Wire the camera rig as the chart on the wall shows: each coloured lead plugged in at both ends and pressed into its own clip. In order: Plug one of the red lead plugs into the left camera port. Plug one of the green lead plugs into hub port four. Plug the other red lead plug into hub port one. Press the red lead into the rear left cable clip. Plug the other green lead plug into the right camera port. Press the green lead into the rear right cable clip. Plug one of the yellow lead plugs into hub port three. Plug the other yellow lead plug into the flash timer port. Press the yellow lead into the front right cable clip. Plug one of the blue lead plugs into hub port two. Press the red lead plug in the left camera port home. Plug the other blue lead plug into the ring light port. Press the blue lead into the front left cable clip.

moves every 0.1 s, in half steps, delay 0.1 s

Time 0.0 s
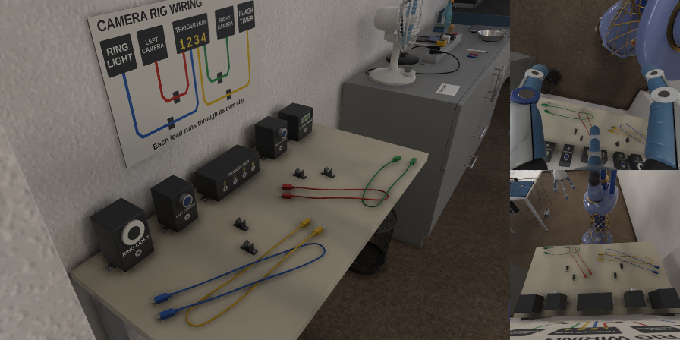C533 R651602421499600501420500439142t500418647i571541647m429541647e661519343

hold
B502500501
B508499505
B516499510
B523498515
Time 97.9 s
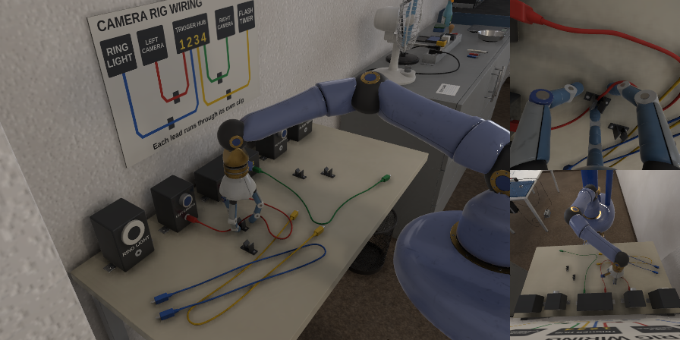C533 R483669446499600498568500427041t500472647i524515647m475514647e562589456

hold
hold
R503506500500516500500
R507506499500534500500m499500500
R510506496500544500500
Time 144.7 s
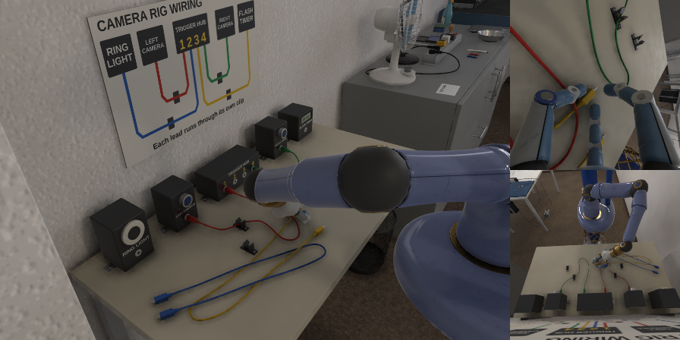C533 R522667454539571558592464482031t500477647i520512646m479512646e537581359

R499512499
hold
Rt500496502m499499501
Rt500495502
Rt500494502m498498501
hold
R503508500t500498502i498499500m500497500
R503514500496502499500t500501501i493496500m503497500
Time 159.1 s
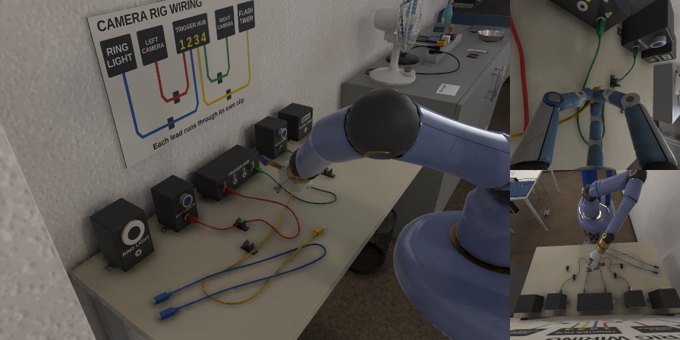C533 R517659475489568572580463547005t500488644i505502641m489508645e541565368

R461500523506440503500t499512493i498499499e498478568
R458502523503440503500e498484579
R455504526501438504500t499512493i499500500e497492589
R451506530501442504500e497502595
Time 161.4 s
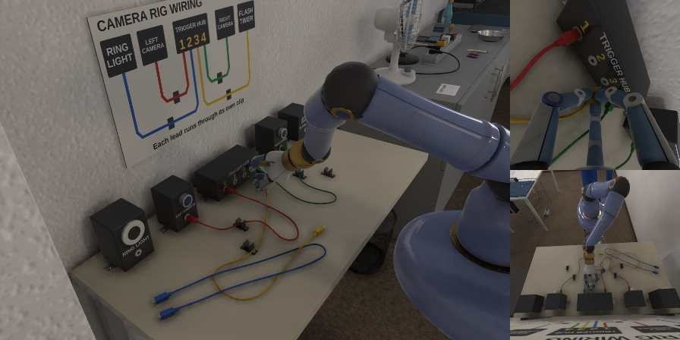C533 R494663488438562548528460588009t500487645i508504642m488508645e537566403

R490498507
R493498504
R494498506
R494500506
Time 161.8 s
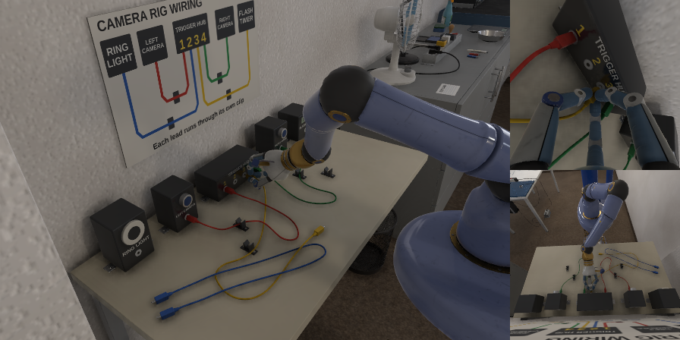C533 R492663490434560547526460588009t500487645i508504642m487508645e537568405

R496502504i499499499m506494497
R497502503t500508496i497498498m508493496
Rt499509495i495497497m510492494
Rt499511494i494496496m511490493
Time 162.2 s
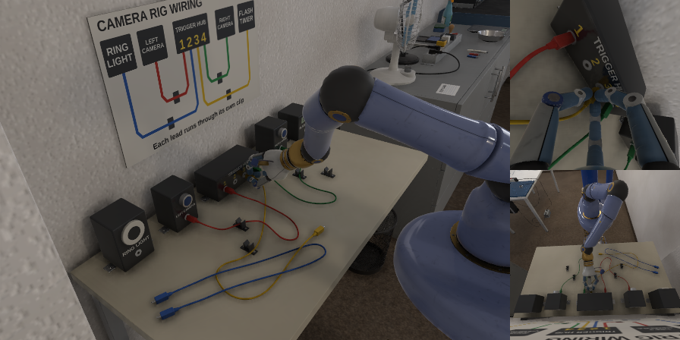C533 R491663490434560546526460588008t500487645i507504642m487508645e537568405

Rt499512494i494496496m513489492
Rt499513493i494496496m514488490
Rt499513493
Rt499515491i491495494m518486488
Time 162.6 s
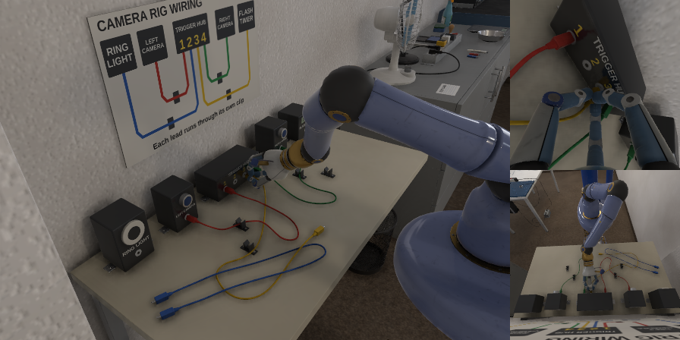C533 R491663490434559547526460588004t500488644i503502640m488508645e537568405

Rt499521487i485491488m524483482
R497502503t499522486i484491487m525482480
R494504506
R490506507t499521486
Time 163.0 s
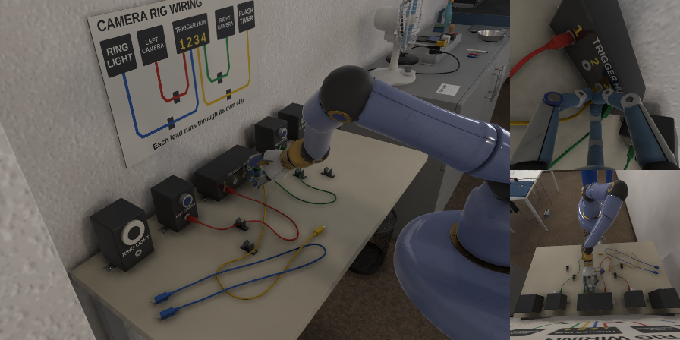C533 R491663490434559547526460588003t500488644i503501639m489508645e537568405

R489506509t499521486
R487506510t499521486
R486506511
hold
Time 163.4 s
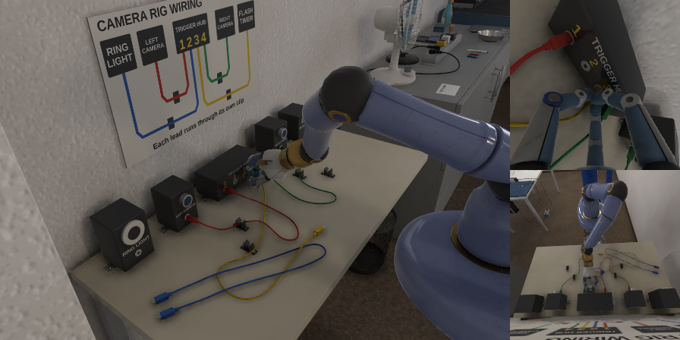C533 R491663491434559547526460588003t500488644i502501639m488508645e537569406

R490506507t499521486i486492489
Rt500520488i485492488m527484479
R494506503
R497504500e497506494
R499504501
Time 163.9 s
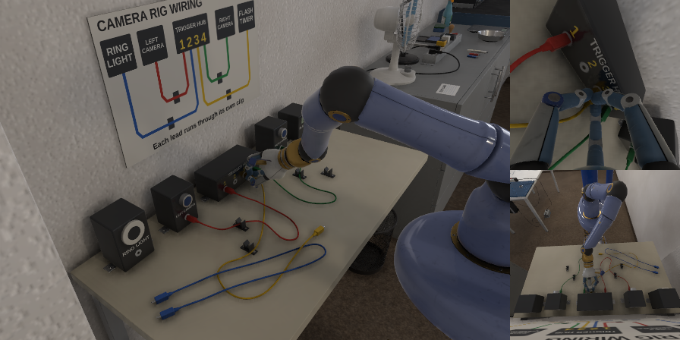C533 R490663491434559547526460588003t500488644i502501639m489508644e537569406

hold
hold
R497506503t500510495i492495494m514490491
Rt500501500i499500500m501500500
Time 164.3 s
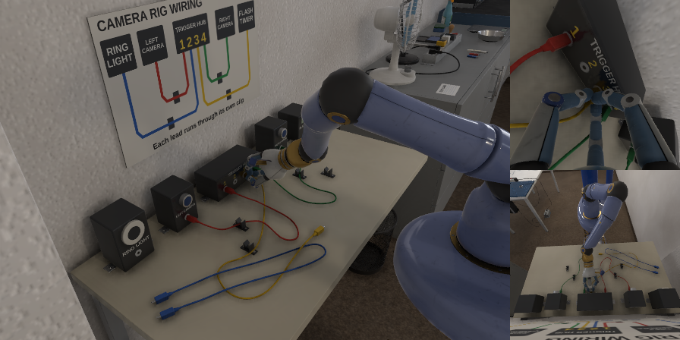C533 R490663491434559547526460588003t500488644i503501639m489508644e537569405

Rt500499500i501501500m499500500
R497506503t500499499i502501500m499501500
R504508499t500498500i503502501m498500500
R511510491501504499500t500498500i503502501m498501500
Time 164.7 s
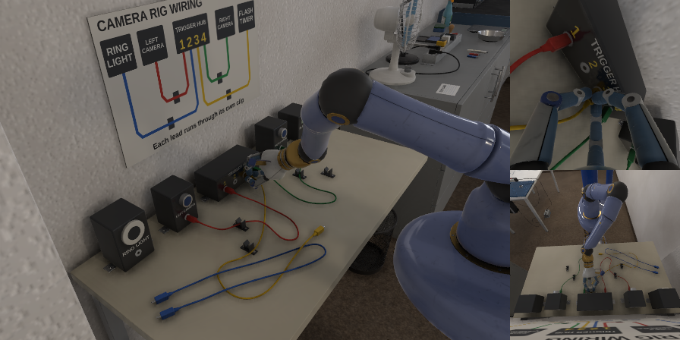C533 R490663491434559547526460588007t500486644i504502639m488510645e537570405

R514512489501506499500t500493501i510506504m494502501
R514510489500506500500t500491501i513508505m492502501
R515510490500504500500t500493502i515509506m491502502
R514508489501504501500t500497501i510506504m492502501
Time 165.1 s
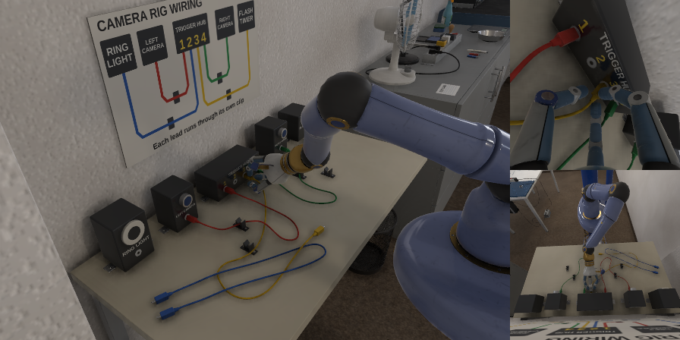C533 R493665489436559549529459587024t500478645i515509644m483511646e536570403

R508508494i503502502m494502501
R500506500
Ri498499500
Rm499500501
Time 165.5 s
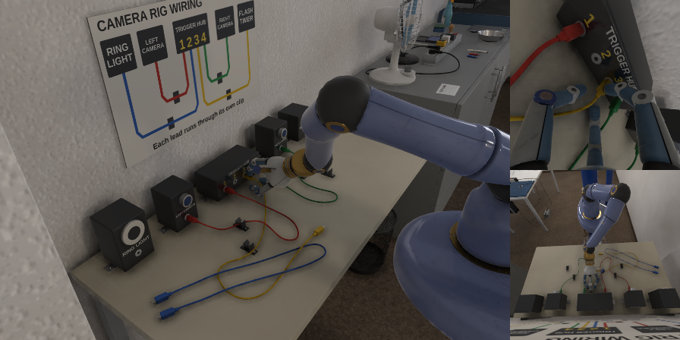C533 R494667489436558550530459586034t500477646i521512647m477513647e535572402

hold
Rm501499501
R499500501t500502501m502499500
Rt500504500m506497499
R499500501t500504500m507497499
Rt500505500
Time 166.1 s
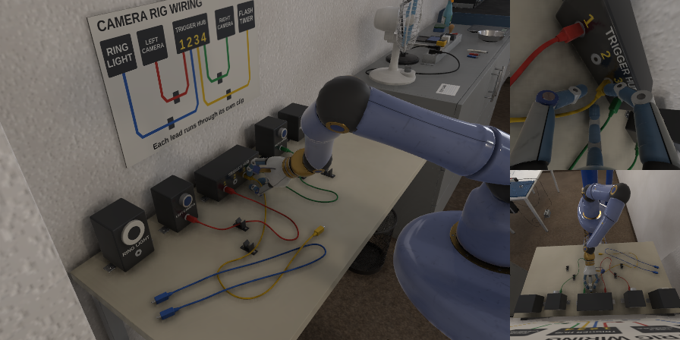C533 R494667489436558550530459586030t500479647i521512647m479511647e535572402

Rt500505500m505498500
Rt500505500m505498500
Rt500505500m505498500
Rt500505500m505497500
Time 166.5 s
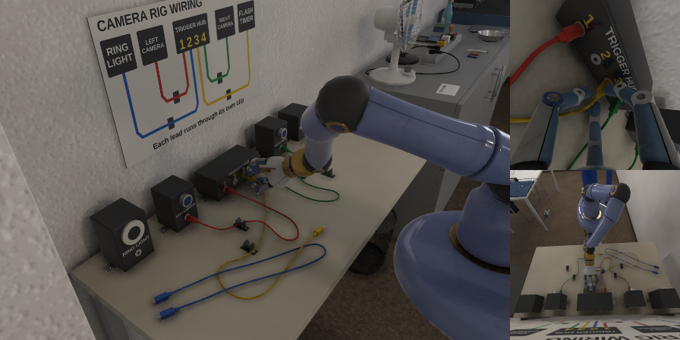C533 R493667489436558550530459586021t500485646i520512647m485508647e535572402

Rt500505500m505497500
Rt500505500m505497500
Rt500505500m505497500
Rt500505500m505497500
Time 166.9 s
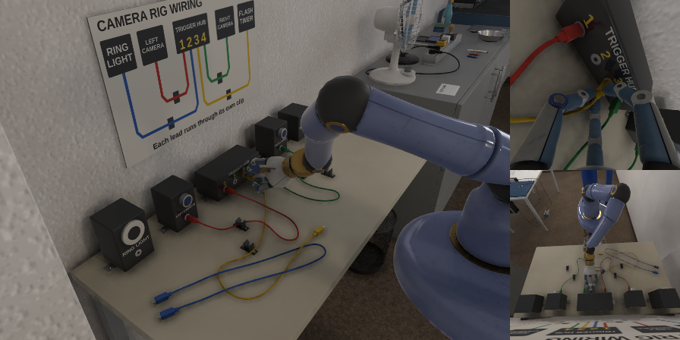C533 R493667489436558550530459586013t500491647i520512647m491505647e535572402

Rt500505500m505497500
Rt500501500m506497499
Rt500500499m507496499
R499500501t500507497i494496498m508495495
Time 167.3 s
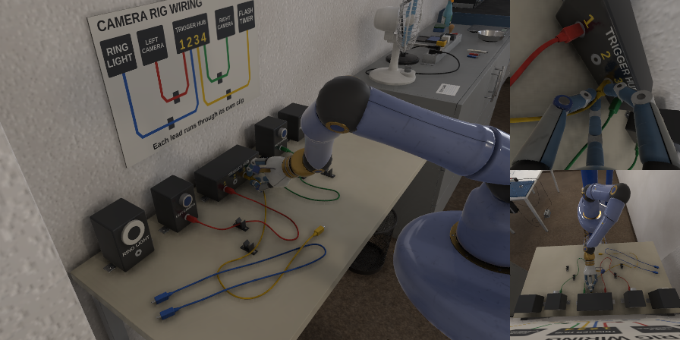C533 R493667489436558550530459586009t500493648i521512647m495503648e535572402

Rt500517491i481489491m518489486
Rt500525484i471483482m528484474
Rt500526482i469482479m531481471
R499500501m530481471
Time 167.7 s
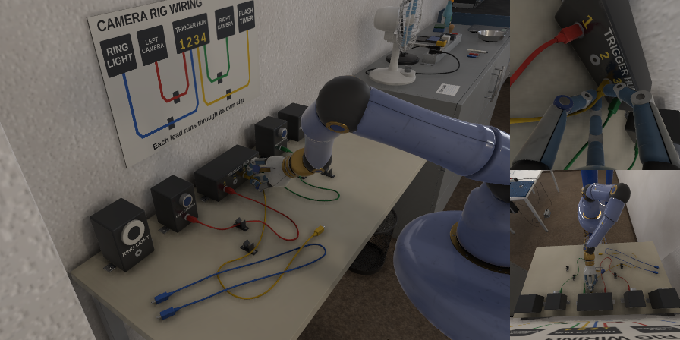C533 R493666489436558551530459586006t500496646i519512646m496504647e535572402

R497500503
R493500504
R490500507e499502499
R487500507
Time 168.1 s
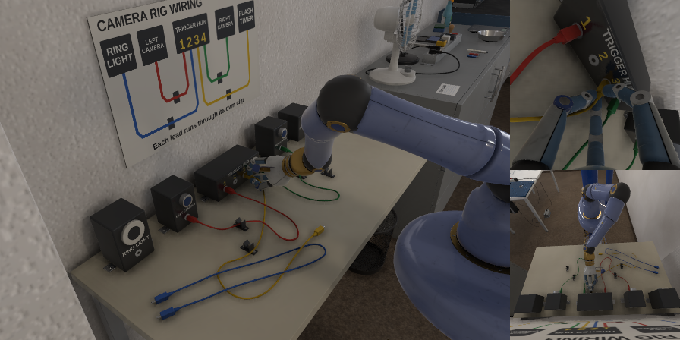C533 R493666489436558551530459586005t500496646i518511646m496504647e535571402

R485502510
hold
hold
R492502506
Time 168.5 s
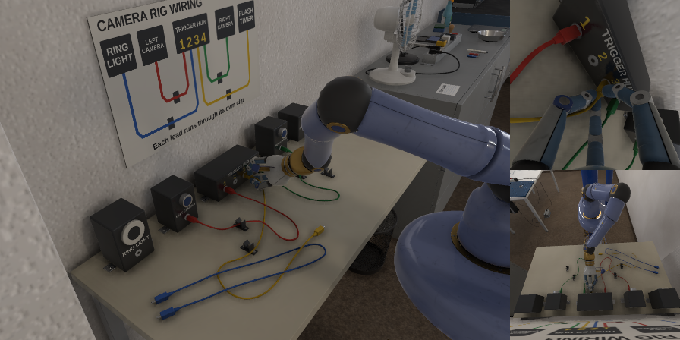C533 R493666489436558551530459586005t500495647i518511645m496504647e535572402

R494502503
hold
hold
hold
Rt500522485i473484483m527483476
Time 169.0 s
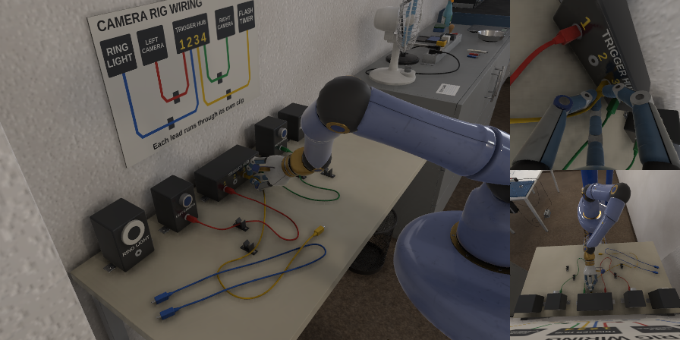C533 R493666489436558551531459586005t500495647i518511646m496504647e535572402

Rt500506493i484490491m511492488
Rt500487499i497498499m492504498
Rt500486499i502501501m484509500
R497504503t500481501i504502502m483512501
Rt500488502m486510502
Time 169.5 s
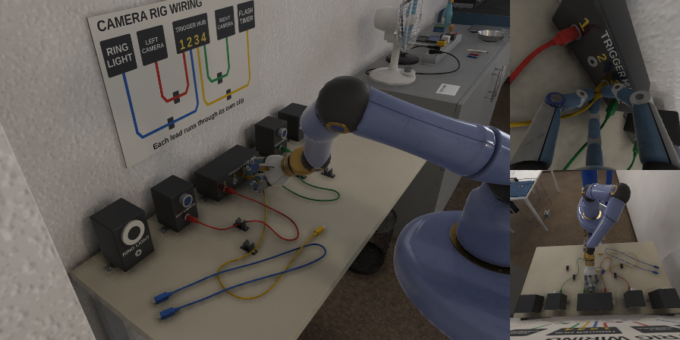C533 R492666489436558551530459586014t500486645i517510645m490505645e535572402

Rt500494501i504502501m493505501
Rt500500501i501501501m496502501
R508488494
R521466484i499499500m499500501
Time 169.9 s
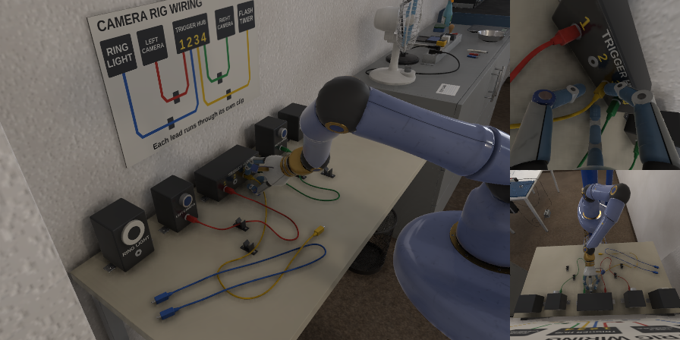C533 R492666490436558550530459586034t500475646i522512647m478513646e535572402

R532450467499514499500e519448452
R540448450497536497500m501500501e523442408
R543458436496554496500m502499500e524456375
R543472430496564496500m503499500
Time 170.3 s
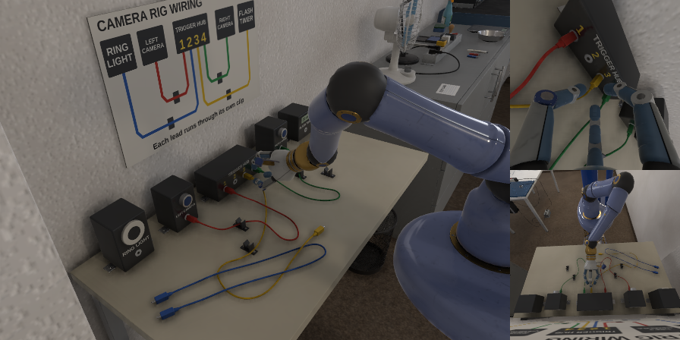C533 R499658483443559557539459582034t500476647i521512647m477513647e539562392

R537486427494568494500m502499499
R532494428494570494500
R529498430494572497500
R529500433494572497500
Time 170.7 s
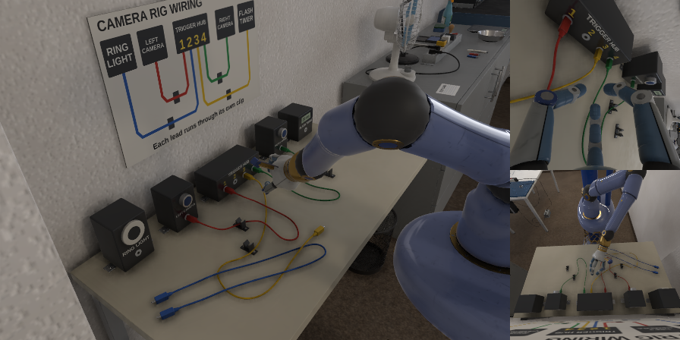C533 R508654470476564573571461558032t500476647i521511647m479512647e543562365

R529502433493570499500e506568425
R530504435494570500500e501558453
R532508436494570500500e494550475
R533510432494570500500e490542490
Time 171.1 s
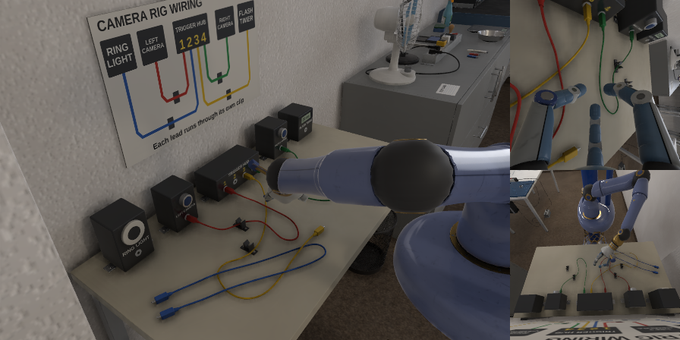C533 R516654456513568573591463519032t500476647i521511647m479512646e545575348

R536516432494568500500
R536522432493564501500
R532530439496550501500
R528534452497530500500
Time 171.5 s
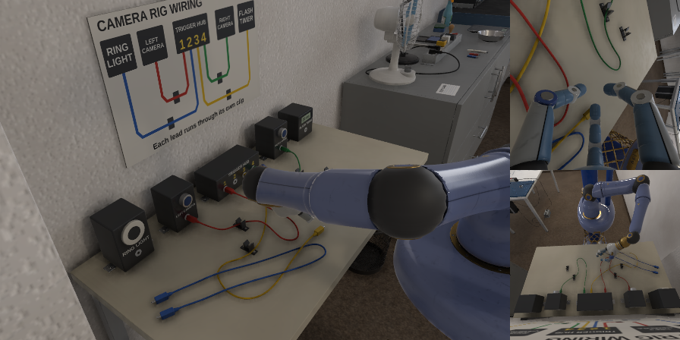C533 R524657441543571556590464476032t500476647i521511647m479512646e544582347

R519526469497514500500
R508514486
hold
R500500500
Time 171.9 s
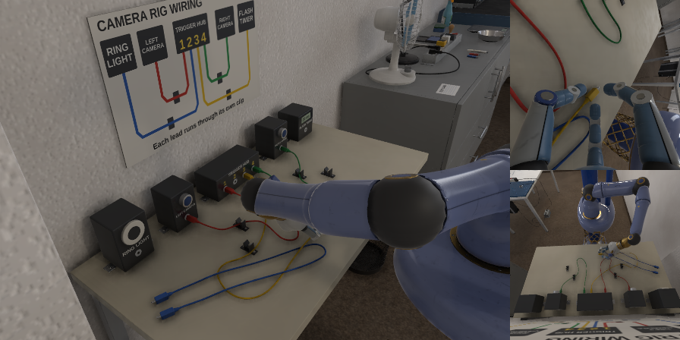C533 R528662434550572549586464465032t500476647i521511647m479512646e544584345

hold
hold
hold
R513504498e505514486
R524510498e511524474
